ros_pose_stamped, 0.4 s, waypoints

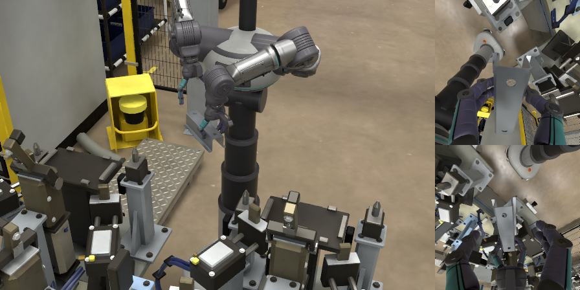R 297 -45 1191, 12 15 -98, -77 64 1, 70, tips 0 -41 96, 8 40 97, -8 40 97. L 357 24 1128, -12 -15 -98, 77 -64 0, 28, tips 0 22 95, 8 -17 96, -8 -17 96. Camera 1487 433 1931, -77 -27 -57, -33 94 1
right_pose: {position: {x: 0.2970, y: -0.0451, z: 1.1909}, orientation: {x: -0.421, y: 0.902, z: 0.044, w: 0.087}}
right_gripper: {position: 0.0705}
right_thumb: {thumb_x: 0.0000, thumb_y: -0.0414, thumb_z: 0.0961}
right_index: {index_x: 0.0076, index_y: 0.0404, index_z: 0.0965}
right_middle: {middle_x: -0.0076, middle_y: 0.0404, middle_z: 0.0965}
left_pose: {position: {x: 0.3575, y: 0.0240, z: 1.1282}, orientation: {x: 0.901, y: 0.422, z: -0.088, w: 0.041}}
left_gripper: {position: 0.0282}
left_thumb: {thumb_x: 0.0000, thumb_y: 0.0221, thumb_z: 0.0952}
left_index: {index_x: 0.0076, index_y: -0.0173, index_z: 0.0962}
left_middle: {middle_x: -0.0076, middle_y: -0.0173, middle_z: 0.0963}

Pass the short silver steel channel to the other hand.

right_pose: {position: {x: 0.3232, y: -0.0189, z: 1.1285}, orientation: {x: -0.420, y: 0.901, z: 0.044, w: 0.097}}
right_gripper: {position: 0.0703}
right_thumb: {thumb_x: 0.0000, thumb_y: -0.0411, thumb_z: 0.0957}
right_index: {index_x: 0.0076, index_y: 0.0409, index_z: 0.0963}
right_middle: {middle_x: -0.0076, middle_y: 0.0409, middle_z: 0.0963}
left_pose: {position: {x: 0.3575, y: 0.0245, z: 1.1288}, orientation: {x: 0.901, y: 0.422, z: -0.089, w: 0.041}}
left_gripper: {position: 0.0135}
left_thumb: {thumb_x: 0.0000, thumb_y: -0.0148, thumb_z: 0.0701}
left_index: {index_x: 0.0076, index_y: 0.0148, index_z: 0.0774}
left_middle: {middle_x: -0.0076, middle_y: 0.0148, middle_z: 0.0773}
